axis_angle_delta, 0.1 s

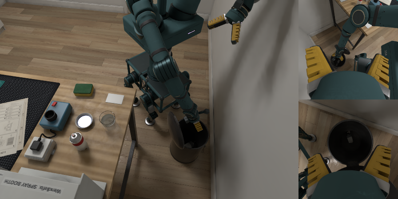R 516 -82 516, 12 35 -93, 95 -31 1, 87. L 438 -32 1097, 3 -75 -67, -100 -3 0, 87. Camera 805 -652 1585, -46 33 -82, 58 81 0

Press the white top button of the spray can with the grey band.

right position: -1.1 -0.2 4.9; rotation: 0.99 -0.16 0.00 3.0
left position: 0.0 0.0 0.0; gripper: 8.7
